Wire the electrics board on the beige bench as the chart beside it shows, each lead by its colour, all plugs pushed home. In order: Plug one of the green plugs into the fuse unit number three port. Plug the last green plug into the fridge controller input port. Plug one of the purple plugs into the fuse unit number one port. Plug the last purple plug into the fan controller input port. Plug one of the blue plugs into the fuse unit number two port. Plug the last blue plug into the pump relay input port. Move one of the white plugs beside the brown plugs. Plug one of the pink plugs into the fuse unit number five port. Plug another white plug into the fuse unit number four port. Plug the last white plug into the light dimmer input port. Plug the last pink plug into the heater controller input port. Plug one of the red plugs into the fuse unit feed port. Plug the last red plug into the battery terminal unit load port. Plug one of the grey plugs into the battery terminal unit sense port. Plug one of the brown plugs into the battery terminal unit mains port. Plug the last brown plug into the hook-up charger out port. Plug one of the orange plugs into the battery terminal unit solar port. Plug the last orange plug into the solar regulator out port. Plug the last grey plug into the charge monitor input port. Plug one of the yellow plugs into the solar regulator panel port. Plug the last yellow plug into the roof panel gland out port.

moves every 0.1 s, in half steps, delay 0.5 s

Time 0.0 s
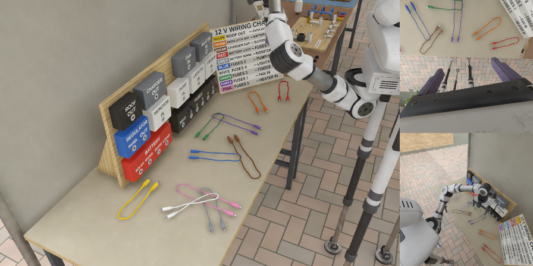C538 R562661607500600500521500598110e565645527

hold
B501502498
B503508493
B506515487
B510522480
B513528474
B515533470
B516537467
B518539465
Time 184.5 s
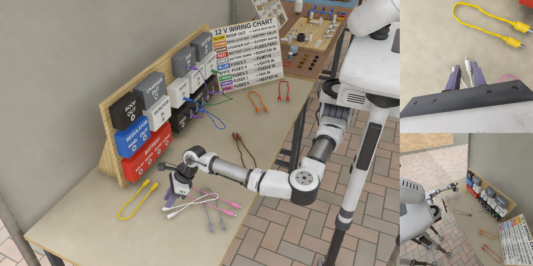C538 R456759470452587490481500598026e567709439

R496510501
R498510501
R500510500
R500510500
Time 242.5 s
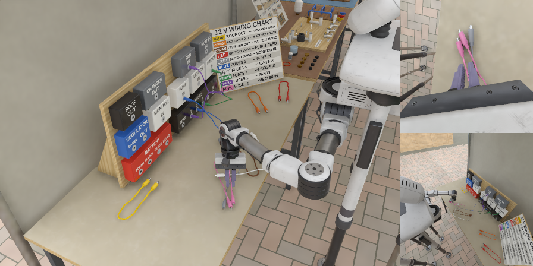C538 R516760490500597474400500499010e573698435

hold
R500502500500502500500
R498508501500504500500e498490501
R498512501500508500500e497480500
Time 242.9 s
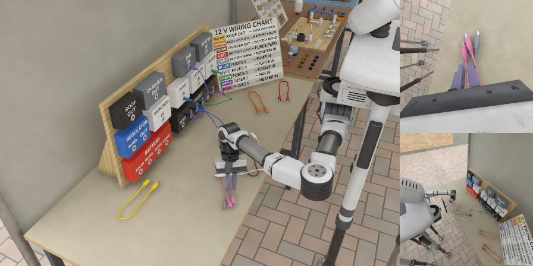C538 R517761487503597474401500490010e575699434

R498512501500510500500e497476500
R501510502500510500500
R501506502500508500500
R501512502500506500500
R500512500
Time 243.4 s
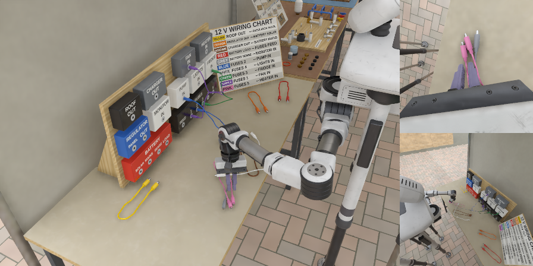C538 R517761487502597474400500492010e575698434

R500512500500502500500
R500512500
R500510500
R500506500
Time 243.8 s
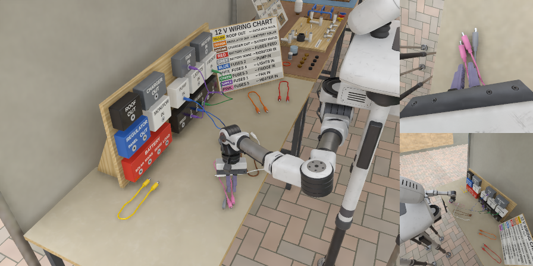C538 R517764487500597474400500499010e574696434

R500504500
hold
R500502500
R500502500
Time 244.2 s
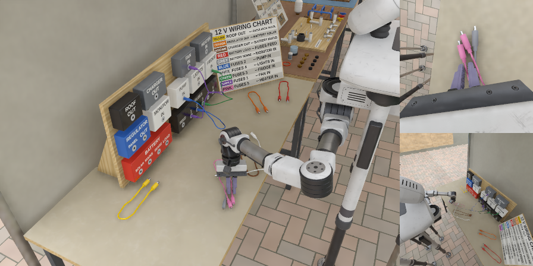C538 R517766487500597474400500500010e574696434

R500502500
R500502500
R500502500
hold
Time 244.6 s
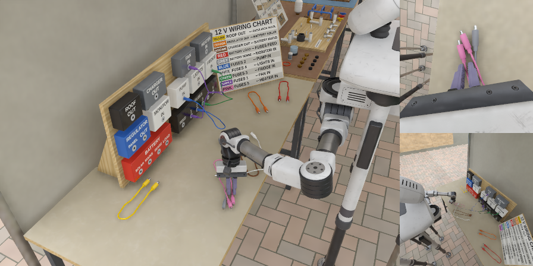C538 R517767487500597474400500500010e574697434

hold
R500500500500500500490
hold
hold
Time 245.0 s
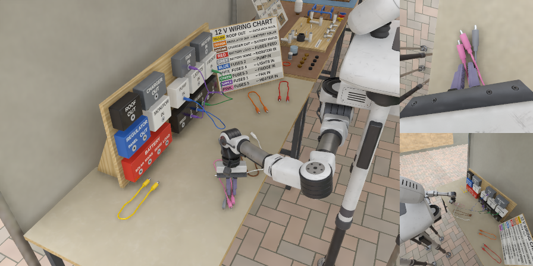C538 R517768487500597474400500500010e574697434

hold
hold
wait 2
R506498501e505508496
R510498500501498502500
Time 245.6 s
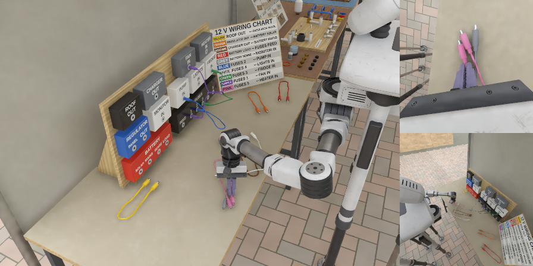C538 R517768487500597474400500500003e574697434

R514498499500496500500
R513498498500496500500
R514504499500494500500
R514504499500494500500
hold
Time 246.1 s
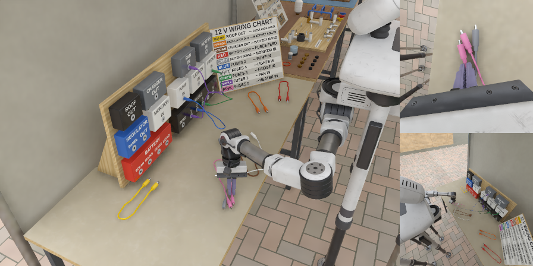C538 R517768487500597474400500500003e575698434

hold
R500502500
hold
hold
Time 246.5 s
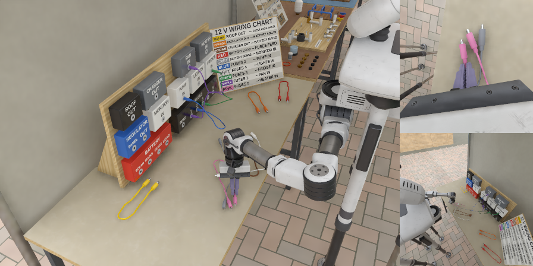C538 R520768487500597474400499496003e577698433

hold
R500500500500500500521
hold
hold
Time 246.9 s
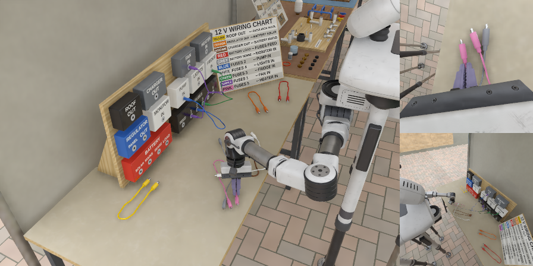C538 R521768487501597474400500495003e577698433

hold
hold
hold
R501496502
R501486504
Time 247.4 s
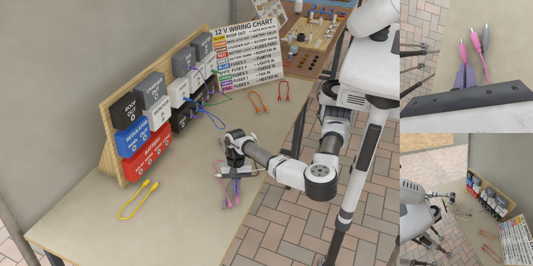C538 R521768487501597474400500495012e577698433

R500478500494498499500
R500472490486496498500e482464509
R502472476479494498500e477438512
R505474464473492498500e474422519
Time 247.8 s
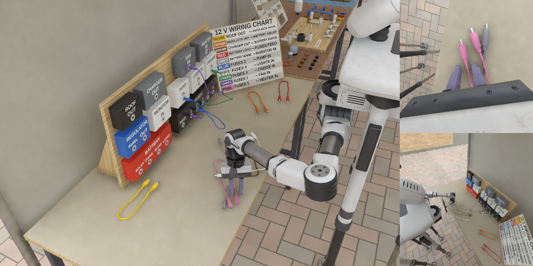C538 R521768487501597474400500495024e577698433

R504480462473492498500e472426523
R503490470478494497500e477448522
R500492483486496498500
R501496492
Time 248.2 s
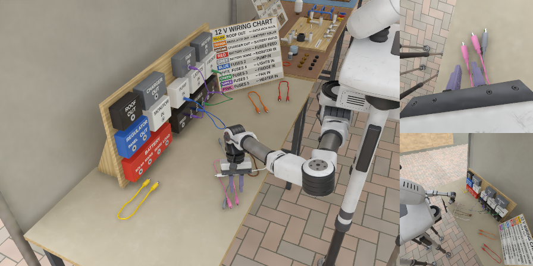C538 R522763486502595468400500493024e575694434

hold
R500500500
hold
hold
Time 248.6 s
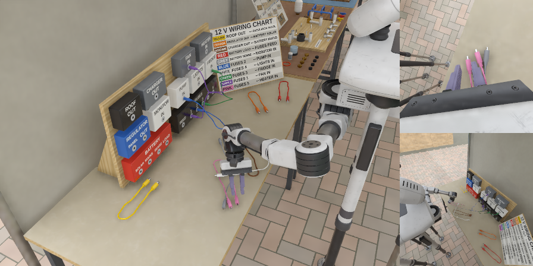C538 R522760479506587451401500488024e570679439

R500500500500500500497
R500504500497502500500
R497508500494506499500
R497508500494506499507
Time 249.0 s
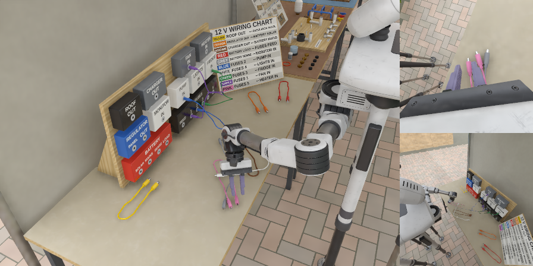C538 R522759478506587451401500488024e570679439

R499508498496506498500
R497510500497506500500
R497510500496506501500
R497510500496504501500
R499510498497504500500
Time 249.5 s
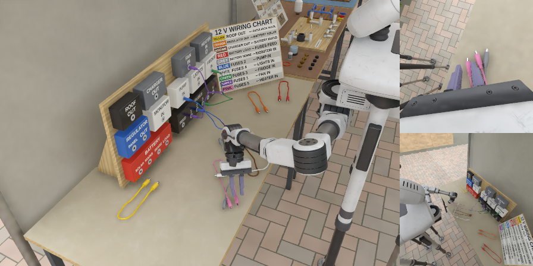C538 R522760478505586449400500490021e568679439

R500512500
R501512502
R500512500
R500512500
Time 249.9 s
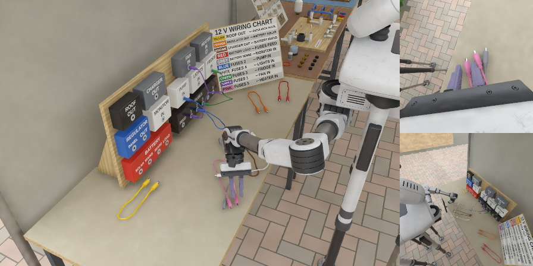C538 R522762478503584446400500495021e567679440

R500508500
R500504500
R500502500
R500502500
